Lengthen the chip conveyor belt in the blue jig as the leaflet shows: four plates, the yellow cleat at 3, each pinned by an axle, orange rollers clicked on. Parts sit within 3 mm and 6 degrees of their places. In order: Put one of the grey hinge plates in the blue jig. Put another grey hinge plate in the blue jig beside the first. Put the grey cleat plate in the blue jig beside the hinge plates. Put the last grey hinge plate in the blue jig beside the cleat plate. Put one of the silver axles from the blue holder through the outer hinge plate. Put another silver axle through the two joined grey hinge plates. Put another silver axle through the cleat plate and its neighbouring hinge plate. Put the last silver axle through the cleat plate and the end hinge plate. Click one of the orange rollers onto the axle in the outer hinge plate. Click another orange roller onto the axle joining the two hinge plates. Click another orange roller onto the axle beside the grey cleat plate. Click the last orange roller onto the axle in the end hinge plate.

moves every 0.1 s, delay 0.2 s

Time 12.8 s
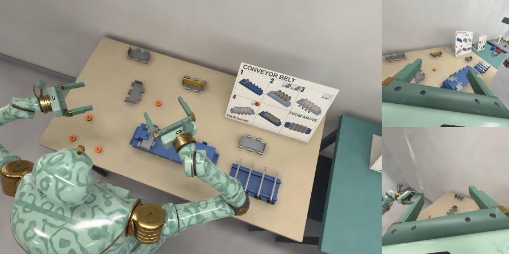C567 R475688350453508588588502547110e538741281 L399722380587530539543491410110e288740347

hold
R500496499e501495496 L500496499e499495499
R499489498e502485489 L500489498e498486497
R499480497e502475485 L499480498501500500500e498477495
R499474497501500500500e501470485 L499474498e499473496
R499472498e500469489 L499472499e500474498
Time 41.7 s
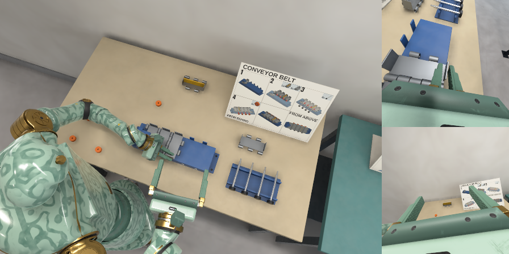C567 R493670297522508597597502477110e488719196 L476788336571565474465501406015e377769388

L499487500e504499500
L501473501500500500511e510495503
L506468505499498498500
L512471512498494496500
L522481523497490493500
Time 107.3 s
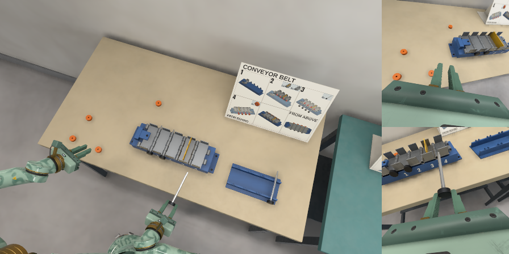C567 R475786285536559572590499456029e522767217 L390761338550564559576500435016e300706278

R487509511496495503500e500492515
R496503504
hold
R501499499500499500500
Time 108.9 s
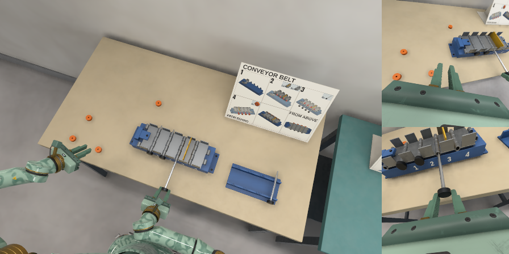C567 R469794300528562574594500465029e520762230 L390761338550564559576500435016e300706278

hold
R502499506
R505500514
R507499520
R509499524
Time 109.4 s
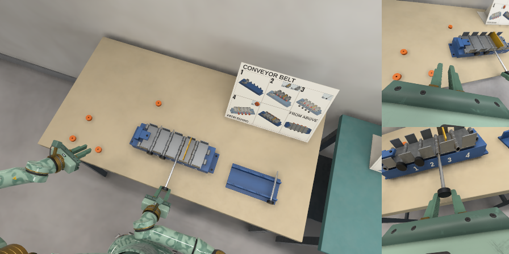C567 R469794301528561574594500465029e520761231 L390761338550564559576500435016e300706278

R511499528
R512499531
R512499532
R512499531
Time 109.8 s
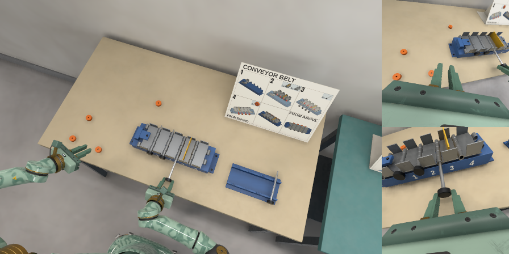C567 R473794312528562574594500465029e520757235 L390761338550564559576500435016e300706278

R510499527e499487513
R508499522
R506499517
R504499512
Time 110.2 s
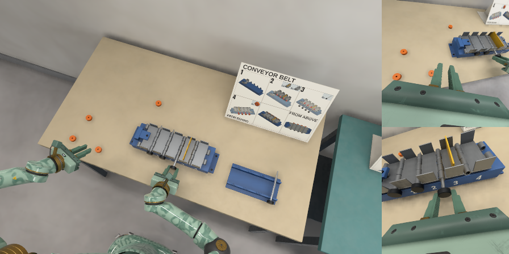C567 R478794325528562574594500465029e520751241 L390761338550564559576500435016e300706278

R503499506
hold
hold
hold
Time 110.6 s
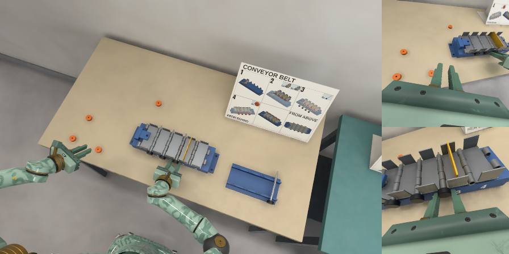C567 R480794331527562574594500465029e519749244 L390761338550564559576500435016e300706278

R500499499500500500513
hold
hold
hold
hold
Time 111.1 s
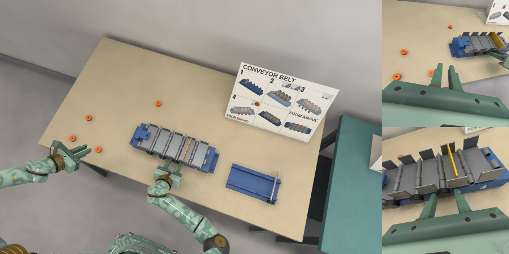C567 R480794330527562574594500465042e519749243 L390761338550564559576500435016e300706278

hold
R499497493
R499490480
R509489470
R527494469501499500500
R542498470
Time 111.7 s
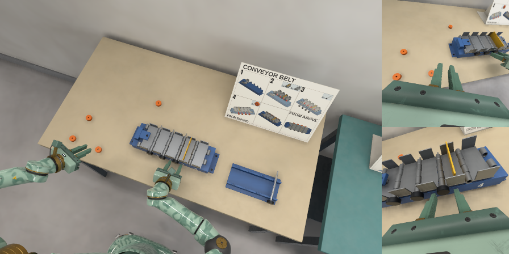C567 R480792327527562574594500465042e521749242 L390761339550564559576500435016e300706278

R547498471
R548496473
R549495476501500499500
R550494477
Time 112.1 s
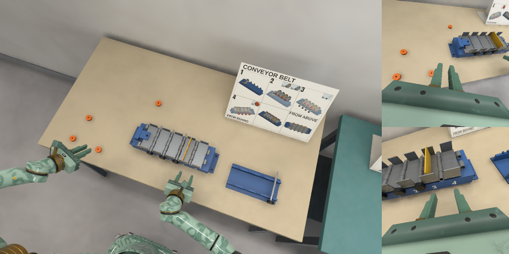C567 R495790314527561575594500466042e535746228 L390761338550564559576500435016e299706278

R550494478e525473461
R550494479
R550494480
R551494481501500500500
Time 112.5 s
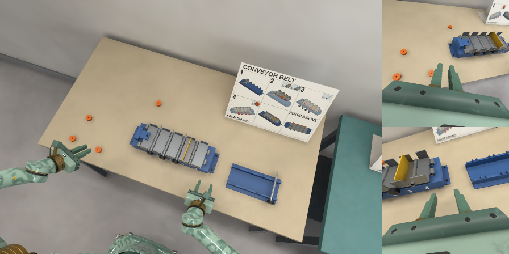C567 R516788304527560575594500466042e548737211 L390761338550564559576500435016e299706278

R552494482
R552495482
R552496483
R552498483
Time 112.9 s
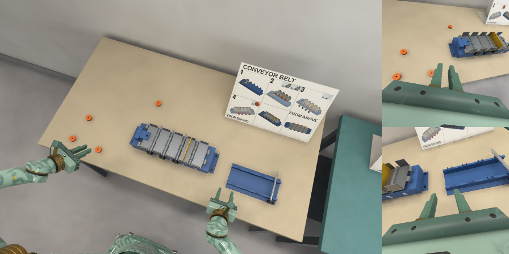C567 R537786296527560576594500466042e553726194 L390761338550564559576500435016e300706278

R552500484500501500500
R553502485501501499500
R552505485
R547508487
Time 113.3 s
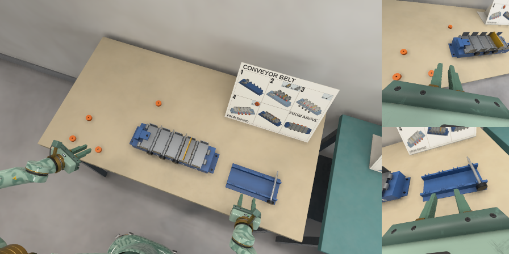C567 R560785289527560576594501466042e554720183 L390761338550564559576500435016e300706278

R539509489500501500500
R526507493
R511504496
hold
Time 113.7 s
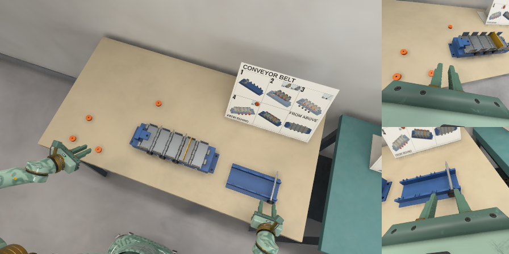C567 R580788283528559576594500465042e554718180 L390761338550564559576500435016e300706278

hold
hold
hold
R501511504
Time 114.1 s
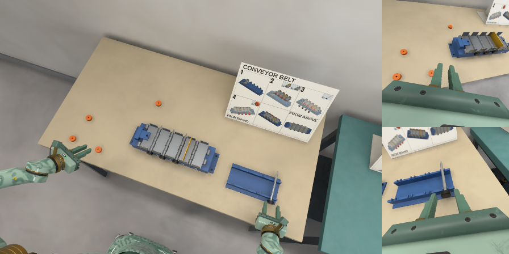C567 R582789282528559576594500465042e554718181 L390761338550564559576500435016e300706278

R501522509500501499500
R502525509
R502519507
R501510503
